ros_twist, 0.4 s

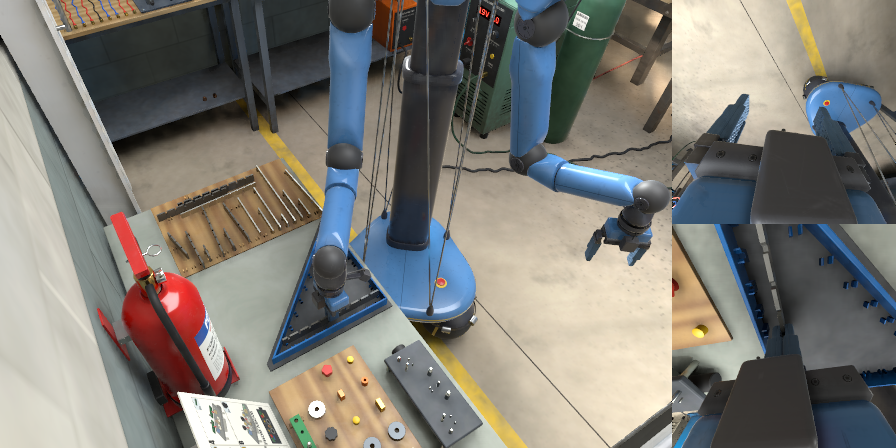R 577 -189 31, 0 0 -100, -76 -64 0, 5. L 343 503 112, 0 0 -100, 0 -100 0, 94. Base. Camera 1222 -51 1154, -64 -12 -76, -17 99 -2

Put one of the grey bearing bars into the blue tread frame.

right_twist: {linear: {x: 0.001, y: 0.000, z: -0.003}, angular: {x: -0.01, y: -0.01, z: 0.00}}
right_gripper: {position: 0.020}
left_twist: {linear: {x: 0.000, y: 0.000, z: 0.000}, angular: {x: 0.00, y: 0.00, z: 0.00}}
left_gripper: {position: 0.094}
cmd_vel: {linear: {x: 0.000, y: 0.000}, angular: {z: 0.000}}
